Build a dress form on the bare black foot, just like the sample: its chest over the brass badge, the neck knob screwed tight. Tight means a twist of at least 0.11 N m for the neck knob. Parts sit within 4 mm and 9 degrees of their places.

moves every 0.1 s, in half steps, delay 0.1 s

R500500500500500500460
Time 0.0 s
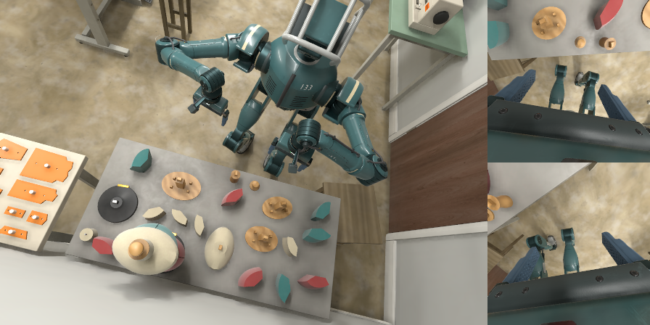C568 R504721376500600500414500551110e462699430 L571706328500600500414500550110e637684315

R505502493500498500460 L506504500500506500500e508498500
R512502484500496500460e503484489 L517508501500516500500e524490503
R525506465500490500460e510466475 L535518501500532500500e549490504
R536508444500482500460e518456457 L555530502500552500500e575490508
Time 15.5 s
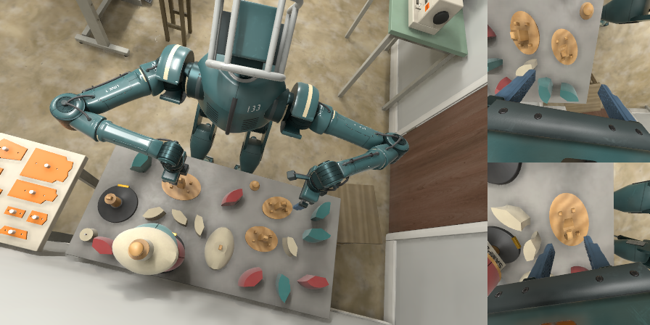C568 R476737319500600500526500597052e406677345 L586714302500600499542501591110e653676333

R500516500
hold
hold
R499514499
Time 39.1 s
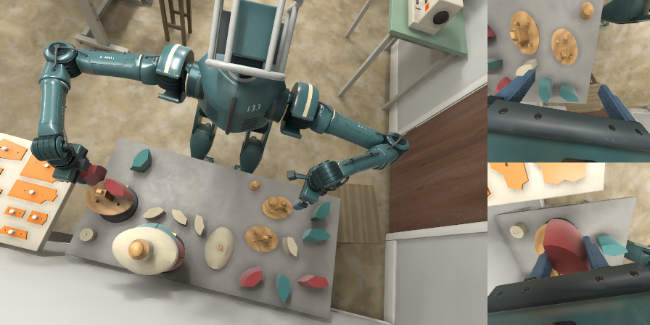C568 R403725313500600500514500599050e392674388 L586714302500600499542501591110e653676333

R514518480
R506510489
hold
R500500500
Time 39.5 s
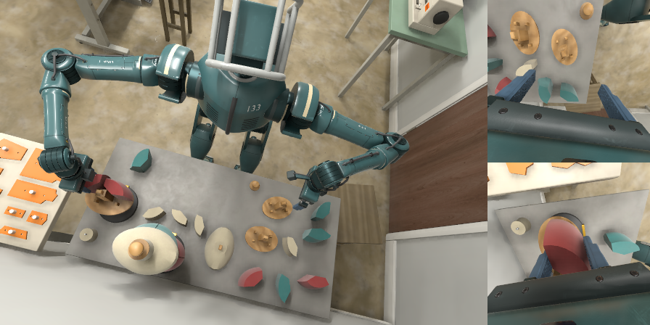C568 R405729308500600499514501599050e393674382 L586714302500600499542501591110e653676333

hold
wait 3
R500504497
R502506496
R503508497
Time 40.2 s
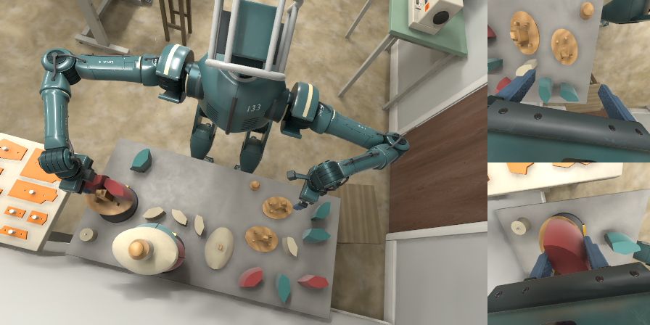C568 R406729307500600499514501599050e393674382 L586714302500600499542501591110e653676333

R500510500
R500510500
R500510500
R500510500
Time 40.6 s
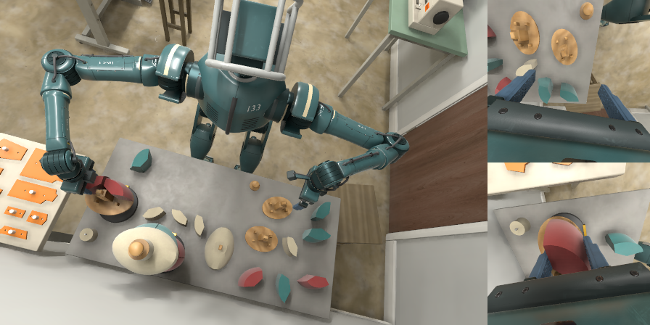C568 R406731307500600499514501599050e393675382 L586714302500600499542501591110e653676333

R499510501
R500510500
R500510500
R500508500
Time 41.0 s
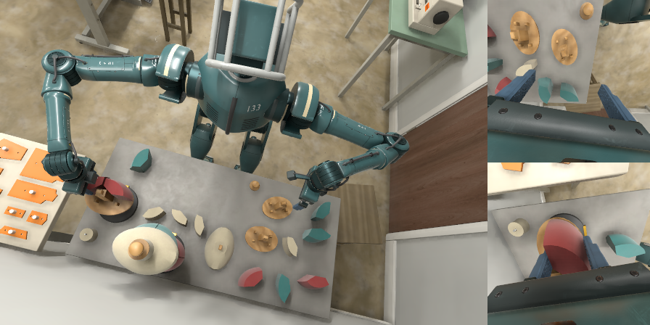C568 R406733307500600499514501599050e393675382 L586714302500600499542501591110e653676333

R499508501
R500508500
R500508500
hold
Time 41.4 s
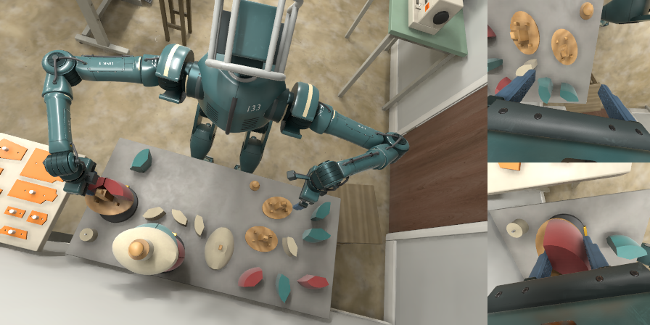C568 R406735307500600499514501599050e393676382 L586714302500600499542501591110e653676333

R500500500500500500518
hold
hold
hold
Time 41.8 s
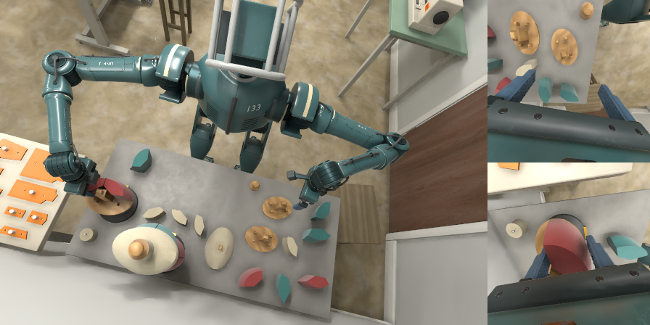C568 R406735307500600499514501599068e393676382 L586714302500600499542501591110e653676333

hold
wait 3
R500486500 L504504486500496500466
R500468500 L510508467500488500500
R501448499 L516514437500480500500
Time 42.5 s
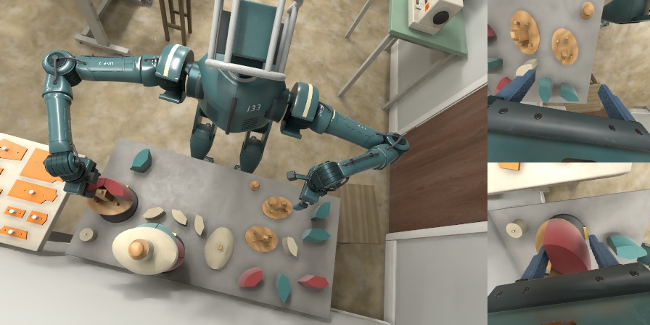C568 R405733307500600499514501599068e393675382 L587714299500600499539501592103e653676332

R503432497 L522520411500470500500
R504424502500494500500 L529522391500464500500
R509428510501486499500 L532522383500462500500
R521440524501474499500 L532522377499460499500
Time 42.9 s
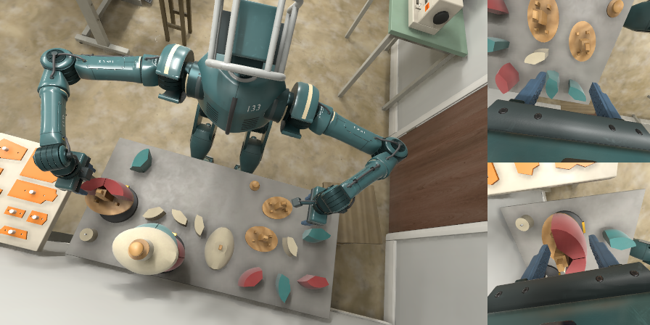C568 R406719307500600499511501599068e393672382 L593718279500600500518500598076e649677325

R536454535500460500500 L533524374497458500500
R550474547500442500500 L534526376497458500500e461498447
R558490559501430501500 L537528376499460499500e455496444
R563500564503424500500 L535534377497460500500
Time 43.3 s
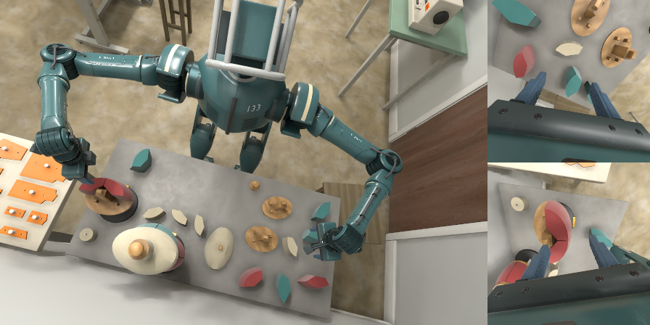C568 R415710316500600499475501597068e393673388 L600724253500600501487500599076e641677313

R564508563501424499500 L534542384497462500500
R563512562501426499500 L530556398497466500500
R559512560501430499500 L523566418497472500500
R551510551501440499500 L517572447497482497500
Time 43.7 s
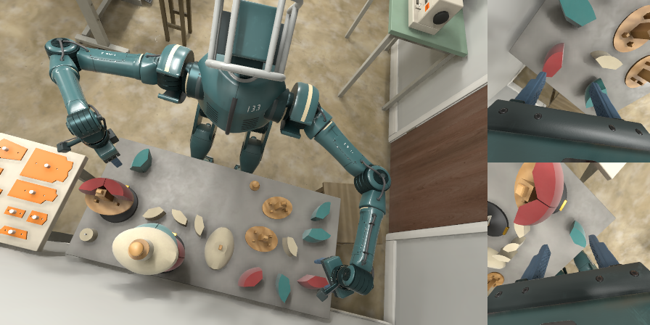C568 R429712330500600499427500569068e393675395 L607735230500600501461499592076e628681300

R539508540501452499500 L510570475497492497500
R527508527501468499500 L505554490497496500500
R517506517501480499500 L502536496
R507502507500490500500 L499518499
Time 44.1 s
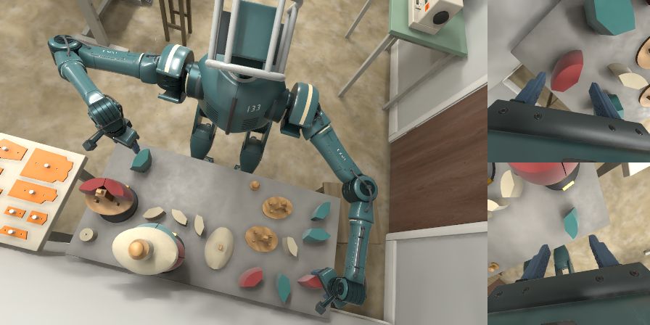C568 R436713338500600500409500542068e393676397 L609748225500600500455500589076e624686298

hold
hold
R500500500
L500500500
L503508500
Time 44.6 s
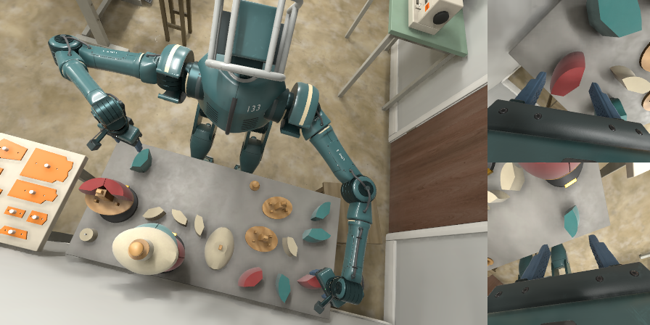C568 R437713338500600500408500540068e393676397 L609749224500600499455501589076e624686298

L503518500
L503526500
L501528501
L500520500
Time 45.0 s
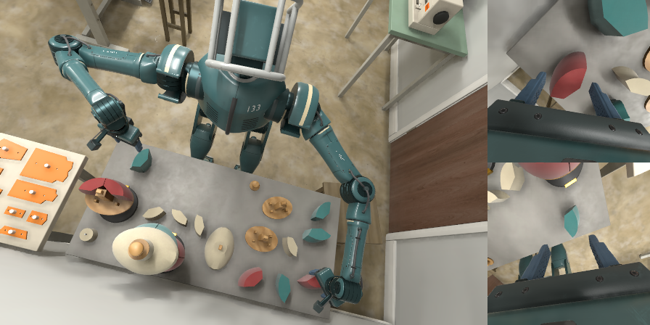C568 R437713338500600500408500540068e393676397 L610753225500600499455501589076e624689298

L501512499
L501506499
hold
hold
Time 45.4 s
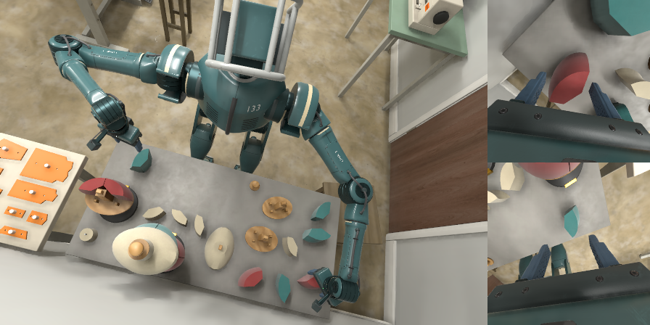C568 R437713338500600500408500540068e393676397 L610756224500600499455501589076e623689298

L500500500500500500460
L500500500500500500460
L500500500500500500464
hold
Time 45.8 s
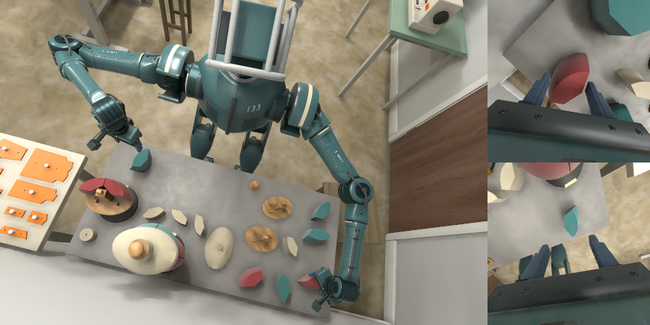C568 R437713338500600500408500540068e393676397 L610756224500600499455501589058e623689298

hold
hold
hold
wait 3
L500488500
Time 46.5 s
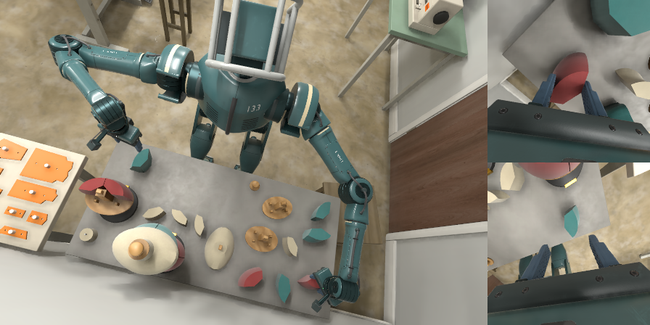C568 R437713338500600500408500540068e393676397 L610756224500600499455501589046e623689298

L499474501e504482499
L497460503
L493452507
L485440516
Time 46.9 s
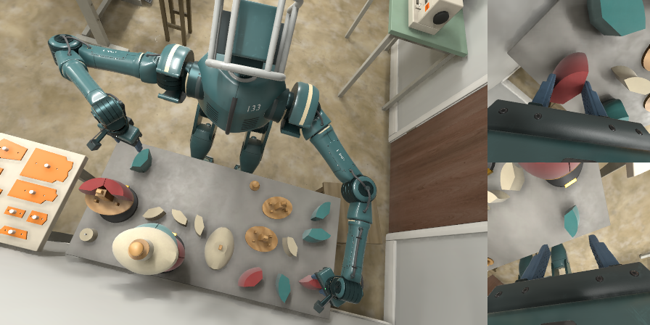C568 R437713338500600500408500540068e393675397 L609749225500600499455501589046e624686298

L473426527
L456422544503502500500
L441428560503502500500
Re500500500 L431438575e530476524
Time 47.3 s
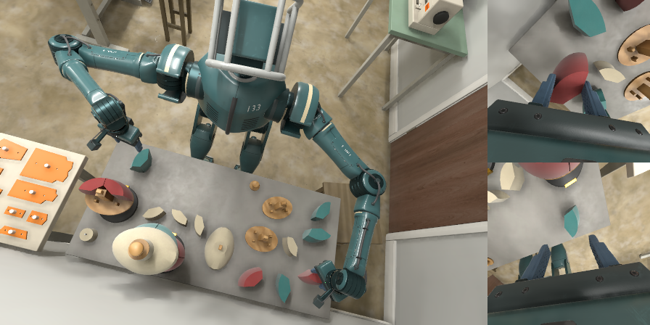C568 R437713338500600500408500540068e393675397 L602734232501600499456501590046e629681302

L424448584501502501500e524478521
L417456590
L414464590503502500500
L416468586503502500500
